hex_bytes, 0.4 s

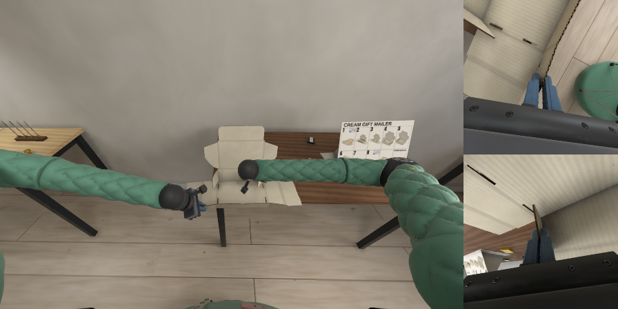R 146 630 522, 38 80 47, -88 15 45, 2. L -129 645 361, 35 88 31, 27 22 -94, 8. Base. Head 0 41. Camera 698, 0 67 75, 100 0 0

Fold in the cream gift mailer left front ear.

7FA8DA80DAA57FDA19FFB7FA7FE7FF800800800EB1800800800800800
